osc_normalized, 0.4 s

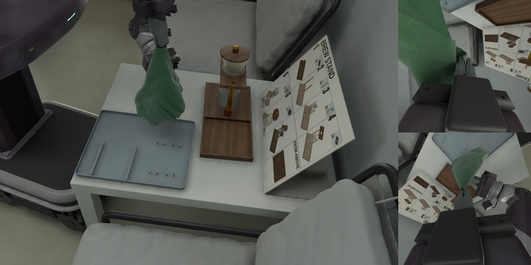R 431 39 342, 17 5 -98, -94 32 -14, 2. L 466 57 177, 73 -58 -34, 62 78 0, 5. Base. Camera 743 -652 844, -18 65 -74, 94 34 6

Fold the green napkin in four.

[0.013, -0.026, -0.007, -0.023, -0.006, 0.121, 1.00, 0.001, 0.003, 0.004, 0.016, -0.010, 0.014, 1.00, 0.000, 0.000, 0.000]
